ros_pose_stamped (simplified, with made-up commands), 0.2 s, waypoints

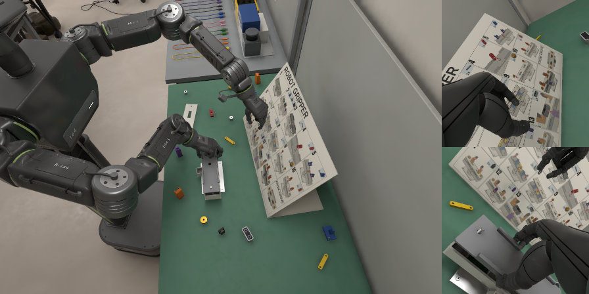R 502 52 117, 2 -10 -99, 97 26 -1, 53, tips 13 7 105, 20 72 105, 5 72 105, -9 36 47, -18 35 43. L 659 152 200, 0 0 -100, -87 49 0, 16, tips 12 -19 105, 13 -59 106, 5 -36 62, -8 -34 55, -18 -33 50. Base. Camera 690 -424 912, -16 54 -83, 98 18 -7
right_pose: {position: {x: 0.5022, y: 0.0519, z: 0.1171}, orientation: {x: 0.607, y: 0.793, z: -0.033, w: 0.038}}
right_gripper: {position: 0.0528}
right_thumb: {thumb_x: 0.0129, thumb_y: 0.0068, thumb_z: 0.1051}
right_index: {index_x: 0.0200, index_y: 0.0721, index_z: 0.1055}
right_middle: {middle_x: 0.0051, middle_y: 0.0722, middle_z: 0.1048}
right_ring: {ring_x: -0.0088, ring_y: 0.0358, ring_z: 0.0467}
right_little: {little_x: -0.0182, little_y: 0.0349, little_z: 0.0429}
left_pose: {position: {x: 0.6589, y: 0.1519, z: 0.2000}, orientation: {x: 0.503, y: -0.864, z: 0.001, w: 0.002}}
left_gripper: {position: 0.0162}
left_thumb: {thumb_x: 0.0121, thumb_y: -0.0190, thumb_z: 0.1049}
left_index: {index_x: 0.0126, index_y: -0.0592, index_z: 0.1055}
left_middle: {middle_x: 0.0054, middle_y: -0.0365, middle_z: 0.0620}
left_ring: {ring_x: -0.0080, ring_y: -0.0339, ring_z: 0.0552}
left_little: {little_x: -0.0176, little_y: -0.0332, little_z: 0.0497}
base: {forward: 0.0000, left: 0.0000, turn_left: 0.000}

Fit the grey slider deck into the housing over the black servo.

right_pose: {position: {x: 0.5022, y: 0.0510, z: 0.1004}, orientation: {x: 0.607, y: 0.793, z: -0.033, w: 0.039}}
right_gripper: {position: 0.0379}
right_thumb: {thumb_x: 0.0139, thumb_y: 0.0286, thumb_z: 0.1023}
right_index: {index_x: 0.0187, index_y: 0.0626, index_z: 0.1046}
right_middle: {middle_x: 0.0049, middle_y: 0.0616, middle_z: 0.1030}
right_ring: {ring_x: -0.0090, ring_y: 0.0360, ring_z: 0.0464}
right_little: {little_x: -0.0179, little_y: 0.0348, little_z: 0.0429}
left_pose: {position: {x: 0.6590, y: 0.1519, z: 0.2000}, orientation: {x: 0.504, y: -0.864, z: 0.000, w: 0.002}}
left_thumb: {thumb_x: 0.0122, thumb_y: -0.0191, thumb_z: 0.1049}
left_index: {index_x: 0.0125, index_y: -0.0596, index_z: 0.1059}
left_middle: {middle_x: 0.0054, middle_y: -0.0367, middle_z: 0.0615}
left_ring: {ring_x: -0.0081, ring_y: -0.0339, ring_z: 0.0553}
left_little: {little_x: -0.0181, little_y: -0.0332, little_z: 0.0491}
base: {forward: -0.0001, left: 0.0001, turn_left: 0.000}
